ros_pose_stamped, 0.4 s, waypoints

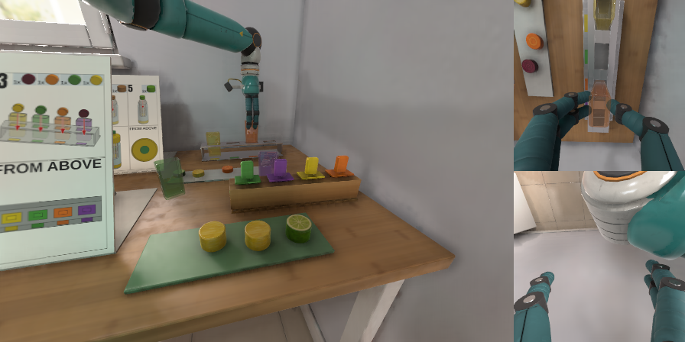R 132 -310 431, 20 -9 -97, 44 90 1, 126, tips 0 -75 146, 12 74 147, -12 74 147. L 524 569 117, 0 -1 -100, 47 88 -1, 20, tips 0 19 145, 12 -18 146, -12 -18 146. Base. Head 52 24. Camera 156 72 210, 57 72 -41, 78 -62 0
right_pose: {position: {x: 0.1319, y: -0.3096, z: 0.4305}, orientation: {x: 0.225, y: 0.968, z: -0.022, w: 0.111}}
right_gripper: {position: 0.1261}
right_thumb: {thumb_x: 0.0000, thumb_y: -0.0749, thumb_z: 0.1456}
right_index: {index_x: 0.0115, index_y: 0.0737, index_z: 0.1467}
right_middle: {middle_x: -0.0115, middle_y: 0.0737, middle_z: 0.1467}
left_pose: {position: {x: 0.5237, y: 0.5692, z: 0.1172}, orientation: {x: -0.244, y: -0.970, z: 0.004, w: 0.000}}
left_gripper: {position: 0.0202}
left_thumb: {thumb_x: 0.0000, thumb_y: 0.0191, thumb_z: 0.1445}
left_index: {index_x: 0.0115, index_y: -0.0185, index_z: 0.1461}
left_middle: {middle_x: -0.0115, middle_y: -0.0181, middle_z: 0.1465}
base: {forward: 0.0000, left: 0.0000, turn_left: 0.000}
head: {pan: 0.900, tilt: 0.418}

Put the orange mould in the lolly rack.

right_pose: {position: {x: 0.1318, y: -0.3097, z: 0.4305}, orientation: {x: 0.225, y: 0.968, z: -0.022, w: 0.111}}
right_index: {index_x: 0.0115, index_y: 0.0736, index_z: 0.1468}
right_middle: {middle_x: -0.0115, middle_y: 0.0736, middle_z: 0.1468}
left_pose: {position: {x: 0.5235, y: 0.5690, z: 0.1005}, orientation: {x: -0.244, y: -0.970, z: 0.003, w: 0.000}}
left_gripper: {position: 0.0057}
left_thumb: {thumb_x: 0.0000, thumb_y: -0.0020, thumb_z: 0.1352}
left_index: {index_x: 0.0115, index_y: -0.0025, index_z: 0.1403}
left_middle: {middle_x: -0.0115, middle_y: -0.0004, middle_z: 0.1401}
base: {forward: -0.0003, left: 0.0000, turn_left: 0.000}
